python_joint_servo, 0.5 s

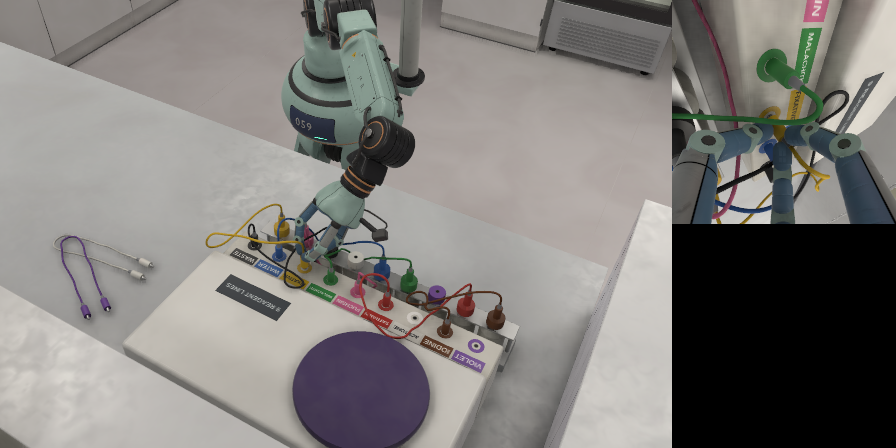R joints -40 57 43 -45 67 84, 659 351 152, 55 -32 -77, 67 -38 64, 10, tips 0 -20 146, 9 4 145, -9 3 144. Torso joints 298. Base. Camera 1342 798 1027, -62 -35 -70, -50 87 1
arm.servo_j([-0.690, 0.986, 0.745, -0.789, 1.170, 1.464])
arm.gripper.move(0.010)
arm.move_thumb(0.000, -0.020, 0.146)
arm.move_index(0.009, 0.004, 0.145)
arm.move_middle(-0.009, 0.003, 0.144)
torso.move(0.298)
base.move(0.000, 0.000, 0.000)

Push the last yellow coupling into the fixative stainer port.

arm.servo_j([-0.686, 1.007, 0.727, -0.781, 1.168, 1.460])
arm.gripper.move(0.000)
arm.move_index(0.000, 0.001, 0.140)
arm.move_middle(-0.001, 0.002, 0.141)
